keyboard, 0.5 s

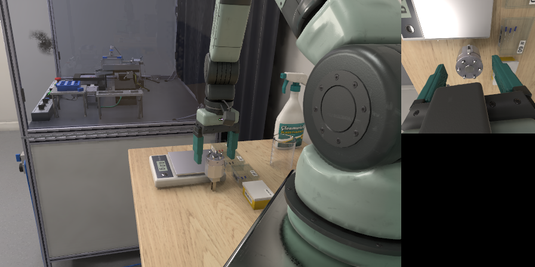R 50 360 755, -1 100 0, 92 1 39, 84. Camera 465, 1 37 93, 100 -4 0

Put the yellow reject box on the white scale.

> r29 s1
